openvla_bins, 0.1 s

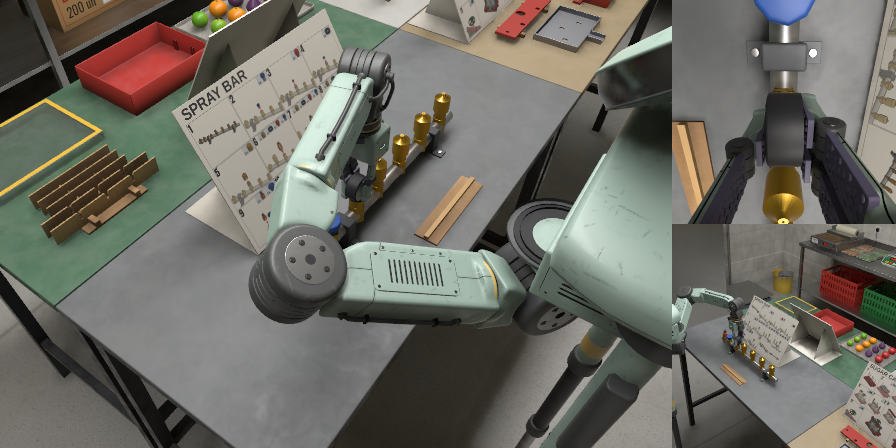R 41 -65 1038, -1 67 75, -82 -43 38, 21. Base. Camera 830, 0 -67 -75

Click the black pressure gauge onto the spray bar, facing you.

128 127 128 128 128 128 77 128 128 128
